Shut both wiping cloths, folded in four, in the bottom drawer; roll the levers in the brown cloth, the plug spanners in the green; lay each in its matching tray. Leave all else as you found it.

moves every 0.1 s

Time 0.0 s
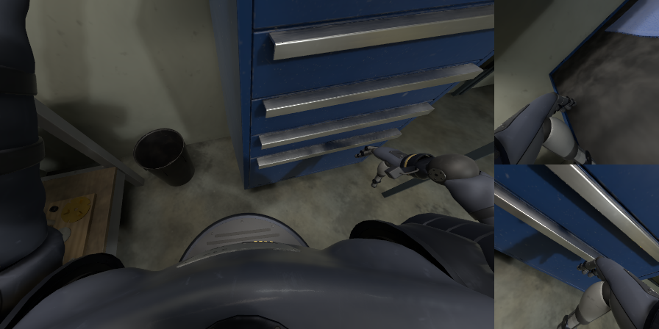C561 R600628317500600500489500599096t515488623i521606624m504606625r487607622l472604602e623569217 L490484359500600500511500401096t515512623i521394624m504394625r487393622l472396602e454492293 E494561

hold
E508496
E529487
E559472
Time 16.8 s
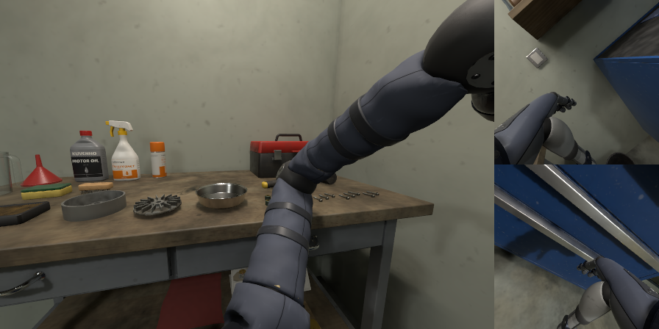C508 R561651129500600500600500507096t515488623i521606624m504606625r487607622l472604602e458611115 L583516282537593503407538494096t515512623i521394624m504394625r487393622l472396602e524523346 E586509

R500481500e500480501 Le499489507
R500479500e500479500 Le499489507
R500479500e500479500 Le498489506
R500478500e500479500 Le498488506
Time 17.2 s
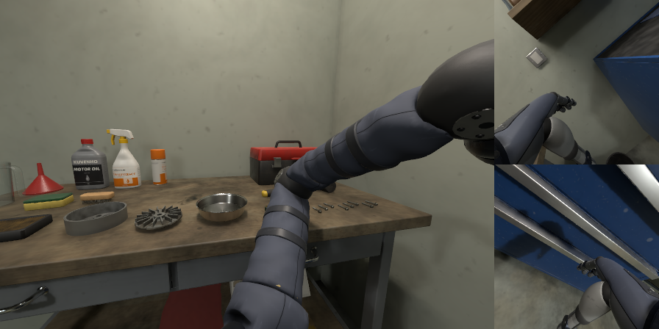C508 R561651129500600500600500507096t515488623i521606624m504606625r487607622l472604602e458611115 L583525282537593503407537494096t515512623i521394624m504394625r487393622l472396602e523527349 E586509

R500477500e500478500 Le499488506
R500477500e500478500 Le499488506
R500478500e500478500 Le498488506
R500478500e500478500 Le498488505
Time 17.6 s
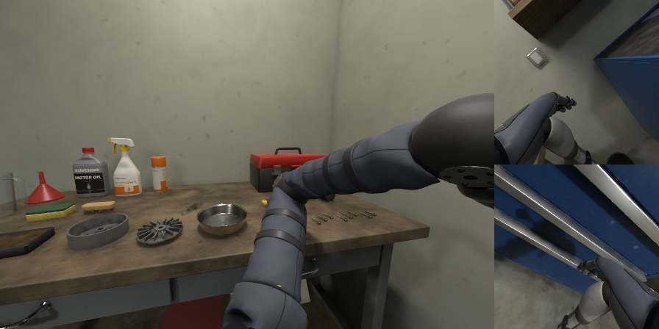C508 R561650129500600500600500507096t515488623i521606624m504606625r487607622l472604602e459611115 L583535282537593503407538494096t515512623i521394624m504394625r487393622l472396602e522531351 E586509

R500478500e500478500 Le499488505
R500479500e499478500 Le499487505
R500480500e499478501 Le498487505
R500482500e499480501 Le498487504
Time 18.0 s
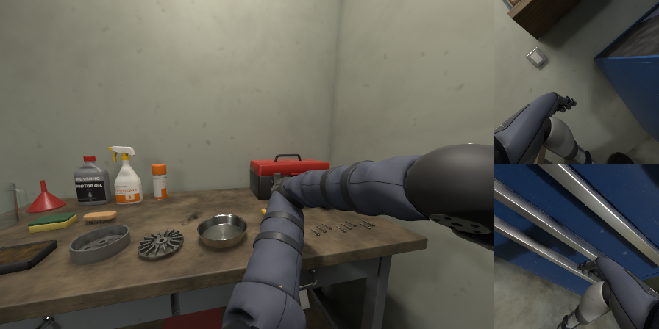C508 R561651129500600500600500507096t515488623i521606624m504606625r487607622l472604602e458611115 L583544282537593503407538494096t515512623i521394624m504394625r487393622l472396602e522535353 E586509

R500483500e500482500 Le499489503
R500484500e500484500 L500500500e500491503
R500485500e500486500 Le500492502
R500487500e500488500 L500499500e499492502
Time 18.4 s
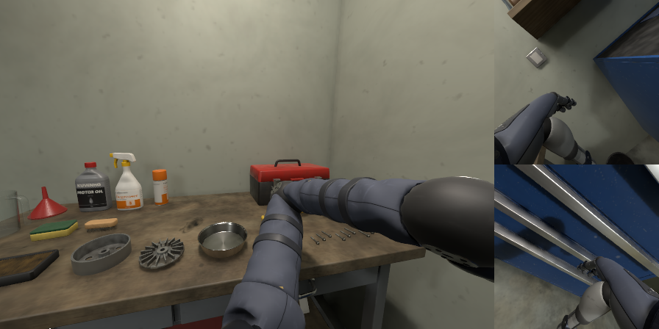C508 R561651128500600500600500507096t515488623i521606624m504606625r487607622l472604602e458611115 L583551282537593503407537494096t515512623i521394624m504394625r487393622l472396602e522538355 E586509

R500489500e500490500 Le499493502
R500491500e500491500
R500494500e499494500
R500496500e499496500 L500499500
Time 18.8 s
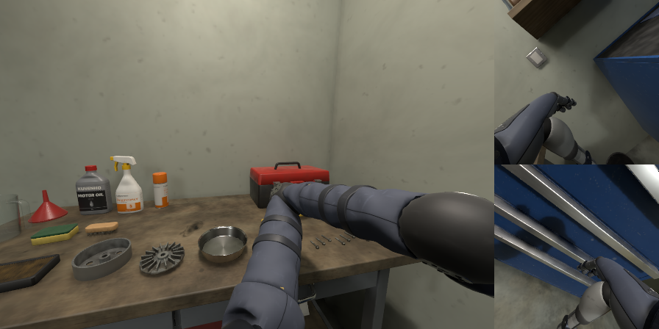C508 R561651128500600500600500507096t515488623i521606624m504606625r487607622l472604602e458610116 L583554282537593503407537494096t515512623i521394624m504394625r487393622l472396602e521538355 E586509

hold
hold
hold
E496501
E481504
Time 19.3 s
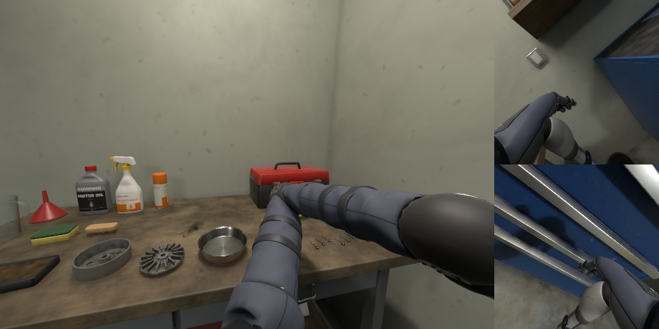C508 R562651129500600500600500507096t515488623i521606624m504606625r487607622l472604602e459610115 L583554282537593503407537494096t515512623i521394624m504394625r487393622l472396602e521538356 E586509

E458510
E431516
E404523
E379529
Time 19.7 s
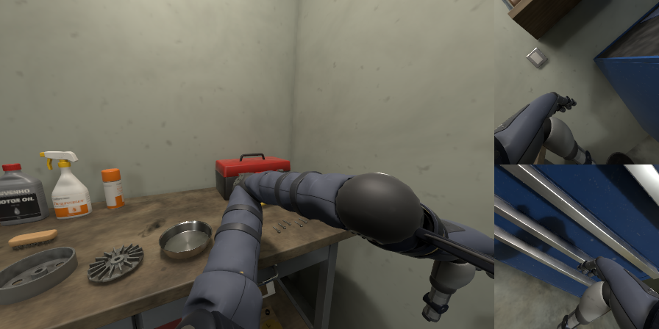C512 R583649148500600500595500531096t515488623i521606624m504606625r487607622l472604602e487609110 L566553302535593512412537472096t515512623i521394624m504394625r487393622l472396602e488537358 E572512

E358534
E342537
E331540
R499500500 E326541
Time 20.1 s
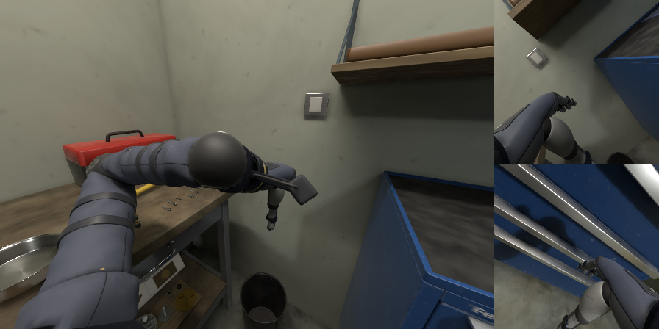C521 R612646219500600500557500582096t515488623i521606624m504606625r487607622l472604602e558605130 L505549331521593531447537424096t515512623i521394624m504394625r487393622l472396602e409533329 E534521

E327541
E334539
E347537
E365532
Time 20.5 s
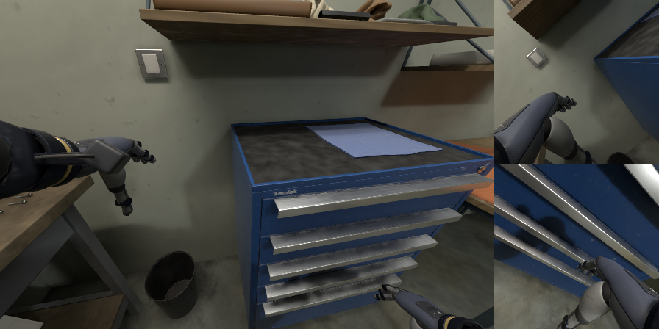C531 R586642300500600500488500599096t515488623i521606624m504606625r487607622l472604602e605601198 L433545313495593537511537408096t515512623i521394624m504394625r487393622l472396602e362529248 E493531

E387527
E413521
E442514
hold
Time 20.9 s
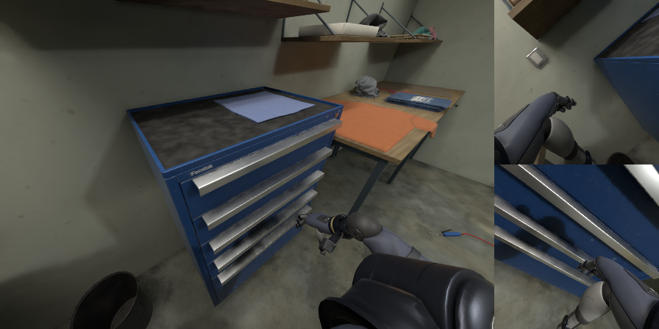C536 R548639333500600500448500585096t515488623i521606624m504606625r487607622l472604602e607599248 L402543281480593532548537421096t515512623i521394624m504394625r487393622l472396602e366527192 E468537

hold
hold
hold
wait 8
R500499500
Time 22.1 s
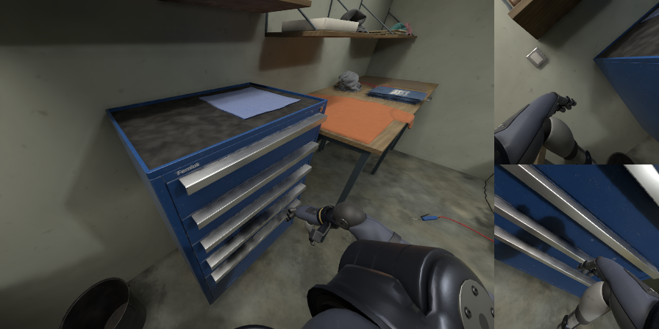C537 R543639335500600500444500583096t515488623i521606624m504606625r487607622l472604602e606598253 L400543277479593531552537423096t515512623i521394624m504394625r487393622l472396602e367527187 E466537

R500497500 L500498500
R500494500e500494500 L500494500e500495500
R500491500e500489500 L500490500e500490500
R500488500e500486500 L500487499e500486500
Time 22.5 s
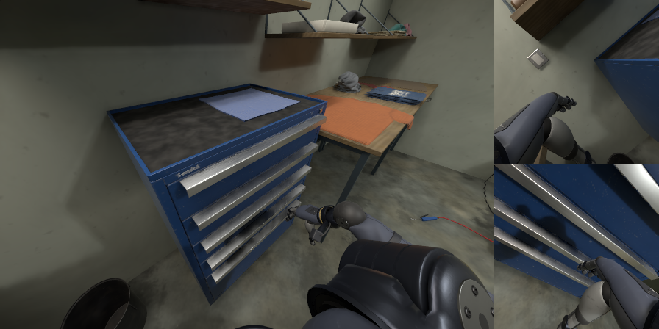C537 R543639335500600500444500583096t515488623i521606624m504606625r487607622l472604602e606598253 L400542277479593531552537423096t515512623i521394624m504394625r487393622l472396602e367527187 E466537

R500485500e500484500 L500485499e500484500
R500481500e500481500 L500481500e500481500
R500478500e500479500 L500478500e500479500
R500475500e501478501 L500475500e500477501
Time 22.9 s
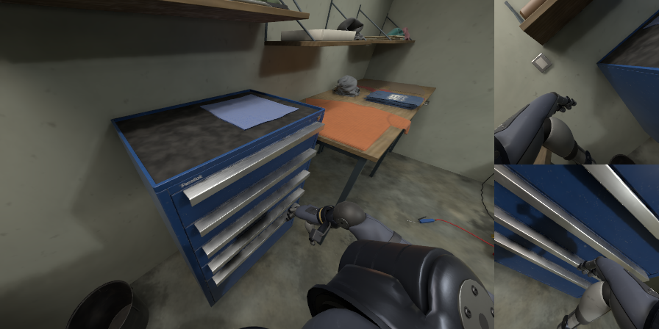C537 R543639335500600500444500583096t515488623i521606624m504606625r487607622l472604602e606598254 L400542277479593531552537423096t515512623i521394624m504394625r487393622l472396602e367527187 E466537

R500473500e501477501 L500474500e501477501
R500475500e501478501 L500476500e500477501
R500478500e500478500 L500477500e500478500
R500479500e500478500 L500479500e500478500
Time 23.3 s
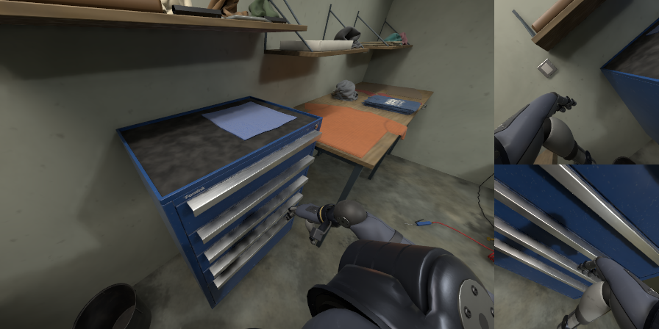C537 R543637335500600500444500583096t515488623i521606624m504606625r487607622l472604602e607598254 L400541277479593531552537423096t515512623i521394624m504394625r487393622l472396602e368526187 E466537

R501478500e500478500 L500478500e500478500
R501479500e500479500 L500479500e500479500
R500479500e500480500 L500479500e500479500
R500481500e500480500 L500480500e500479500
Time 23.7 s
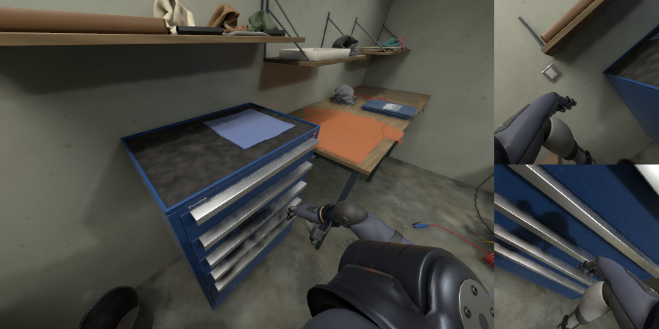C537 R543637336500600500444500583096t515488623i521606624m504606625r487607622l472604602e607598254 L400541277479593531552537423096t515512623i521394624m504394625r487393622l472396602e368526187 E466537

R500479500e500479500 L500479500e500479500
R500480500e500479500 L500480500e500479500
R500478500e500479500 L500479500e500479500
R500479500e500479500 L500479500e500479500
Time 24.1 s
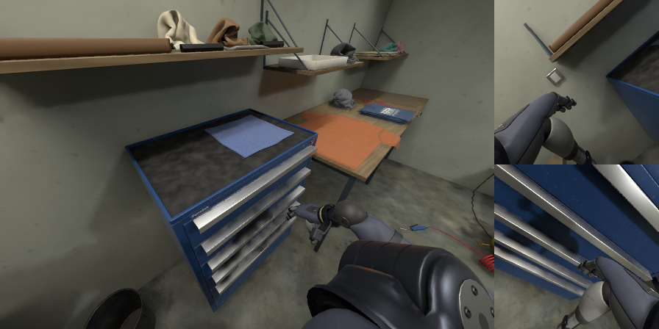C537 R543637336500600500444500583096t515488623i521606624m504606625r487607622l472604602e607598254 L400541277479593531552537423096t515512623i521394624m504394625r487393622l472396602e368526187 E466537

R500480500e500479500 L500479500e500479500
R500479500e500479500 L500479500e500479500
R500478500e500479500 L500479500e500479500
R500479500e500479500 L500479500e500479500
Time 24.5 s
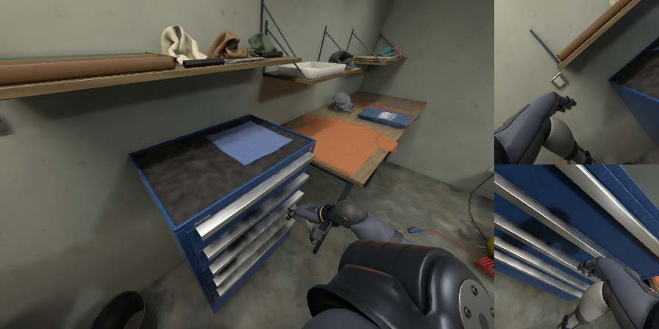C537 R543637336500600500444500583096t515488623i521606624m504606625r487607622l472604602e607598254 L400541277479593531552537423096t515512623i521394624m504394625r487393622l472396602e368526187 E466537

R500481500e500480500 L500480500e500480500
R500481500e500480500 L500481500e500480500
R500479500e500479500 L500479500e500479500
R500479500e500479500 L500479499e500479500
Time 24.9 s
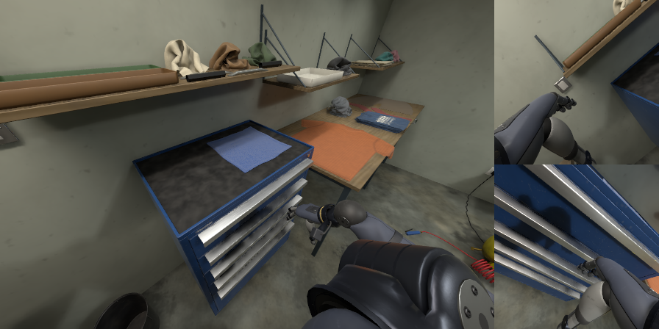C537 R543637336500600500444500583096t515488623i521606624m504606625r487607622l472604602e607598254 L400541277479593531552537423096t515512623i521394624m504394625r487393622l472396602e368526187 E466537

R500478500e500479500 L500478499e500479500
R500478500e500479500 L500478500e500479500
R500479500e500479500 L500480500e500479501
R500480500e500479500 L500480500e500479500
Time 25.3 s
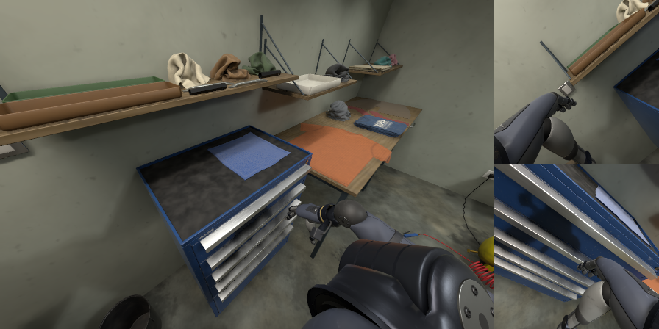C537 R543637336500600500444500583096t515488623i521606624m504606625r487607622l472604602e607598254 L400541277479593531552537423096t515512623i521394624m504394625r487393622l472396602e368526187 E466537

R500480500e500479500 L500479500e500479500
R500478500e500479500 L500478500e500478500
R500477500e500478500 L500478500e500478501
R500478500e500478500 L500478500e500478500
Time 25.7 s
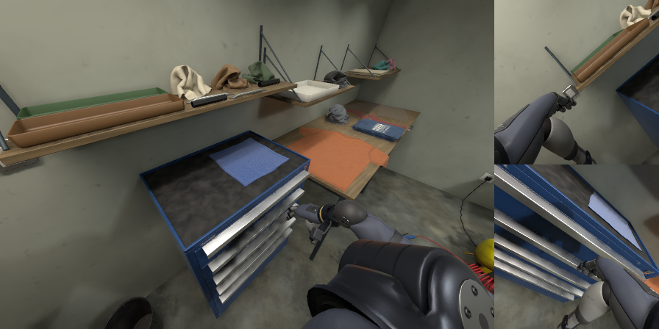C537 R543637336500600500444500583096t515488623i521606624m504606625r487607622l472604602e607598254 L400541277479593531552537423096t515512623i521394624m504394625r487393622l472396602e368526187 E466537

R500480500e500479500 L500479500e500478500
R500479500e500479500 L500479500e500479500
R500478500e500479500 L500478500e500479500
R500479500e500479500 L500479500e500479500
